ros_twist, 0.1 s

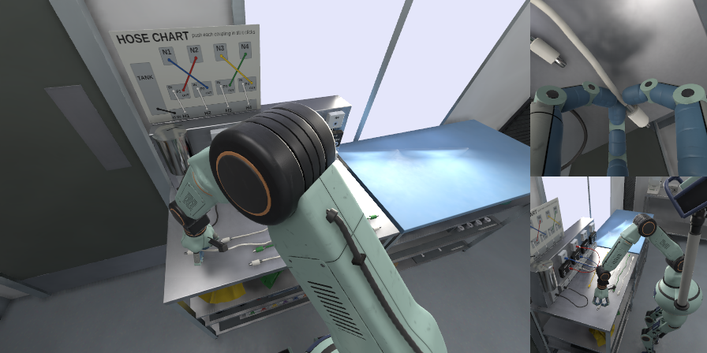R 395 316 47, 6 11 -99, -33 94 8, 4, tips 0 -11 132, 13 6 132, -5 1 132. Base. Head -15 45. Camera 50 189 696, 68 -18 -71, -26 -97 0

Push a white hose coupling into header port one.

twist: {linear: {x: -0.031, y: -0.119, z: 0.058}, angular: {x: -0.08, y: -0.35, z: -1.22}}
gripper: {position: 0.000}
thumb: {thumb_x: 0.000, thumb_y: 0.009, thumb_z: 0.002}
index: {index_x: -0.017, index_y: -0.009, index_z: -0.004}
middle: {middle_x: 0.000, middle_y: 0.000, middle_z: 0.000}
cmd_vel: {linear: {x: 0.000, y: 0.000}, angular: {z: 0.00}}
head: {pan: 0.00, tilt: 0.00}
